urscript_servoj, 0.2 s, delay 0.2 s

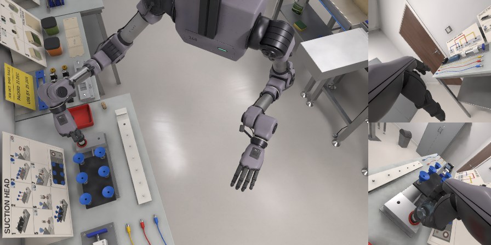R joints 19 34 82 65 -83 -59, 513 -419 141, 0 0 -100, 57 82 0, 35, tips 14 21 124, 23 72 125, 5 70 125, -12 43 56, -28 40 51. L joints -30 12 134 -2 -37 14, 399 300 221, 50 0 -87, -87 0 -50, 96, tips 15 12 123, 26 -105 124, 5 -106 125, -16 -106 122, -40 -102 103. Torso joints 617. Base. Camera 847 281 1306, -45 -22 -87, -46 89 1
servoj([0.3262, 0.6013, 1.4266, 1.1340, -1.4431, -1.0270]) # right
rq_move(163) # right
set_thumb([0.014, 0.021, 0.124]) # right
set_index([0.023, 0.072, 0.125]) # right
set_middle([0.005, 0.070, 0.125]) # right
set_ring([-0.012, 0.043, 0.056]) # right
set_little([-0.028, 0.040, 0.051]) # right
servoj([-0.5166, 0.2092, 2.3328, -0.0394, -0.6480, 0.2423]) # left
rq_move(0) # left
set_thumb([0.015, 0.012, 0.123]) # left
set_index([0.026, -0.105, 0.124]) # left
set_middle([0.005, -0.106, 0.125]) # left
set_ring([-0.016, -0.106, 0.122]) # left
set_little([-0.040, -0.102, 0.103]) # left
set_torso([0.617])
set_base([0.000, 0.000, 0.0000])

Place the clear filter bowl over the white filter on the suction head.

servoj([0.3369, 0.5867, 1.3391, 1.1608, -1.4055, -1.0992]) # right
rq_move(202) # right
set_thumb([0.017, 0.043, 0.118]) # right
set_index([0.022, 0.060, 0.123]) # right
set_middle([0.005, 0.061, 0.121]) # right
set_little([-0.027, 0.040, 0.051]) # right
